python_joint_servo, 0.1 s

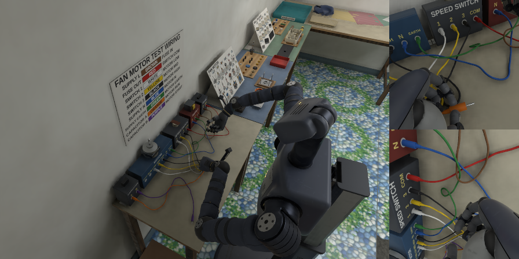R joints 39 87 -67 95 -39 38 -85, 497 -389 146, 58 81 -8, -1 -9 -100, 11, tips 17 29 106, 17 65 108, 7 44 74, -10 41 66, -21 38 59. L joints 42 -3 -86 87 4 -63 93, 416 -236 19, -2 -42 -91, -98 17 -6, 1, tips 18 -35 106, 20 -56 108, 6 -45 63, -10 -43 56, -22 -42 51. Torso joints 729. Camera 188 613 1166, 25 -67 -70, -93 -36 1
right.servo_j([0.685, 1.520, -1.164, 1.666, -0.676, 0.670, -1.488])
right.gripper.move(0.011)
right.move_thumb(0.017, 0.029, 0.106)
right.move_index(0.017, 0.065, 0.108)
right.move_middle(0.007, 0.044, 0.074)
right.move_ring(-0.010, 0.041, 0.066)
right.move_little(-0.021, 0.038, 0.059)
left.servo_j([0.735, -0.052, -1.508, 1.511, 0.068, -1.107, 1.631])
left.gripper.move(0.001)
left.move_thumb(0.018, -0.035, 0.106)
left.move_index(0.020, -0.056, 0.108)
left.move_middle(0.006, -0.045, 0.063)
left.move_ring(-0.010, -0.043, 0.056)
left.move_little(-0.022, -0.042, 0.051)
torso.move(0.729)

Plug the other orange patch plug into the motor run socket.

right.servo_j([0.685, 1.519, -1.164, 1.665, -0.677, 0.671, -1.487])
right.move_thumb(0.017, 0.028, 0.106)
right.move_middle(0.006, 0.043, 0.073)
left.servo_j([0.752, -0.065, -1.493, 1.541, 0.061, -1.228, 1.724])
left.gripper.move(0.000)
left.move_thumb(0.018, -0.041, 0.104)
left.move_index(0.020, -0.050, 0.105)
left.move_little(-0.021, -0.042, 0.051)
